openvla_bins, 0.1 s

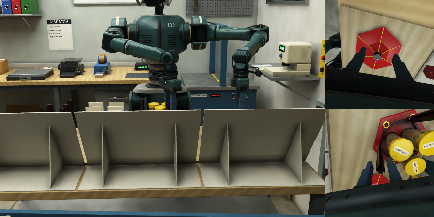R 32 -13 1557, 1 96 28, -52 -24 82, 32. L 349 -25 1614, 1 96 28, 1 28 -96, 62. Base. Camera 597, -1 -96 -28

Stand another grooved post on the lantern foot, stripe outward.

128 116 125 128 128 128 75 128 128 128 128 128 128 145 128 128 128
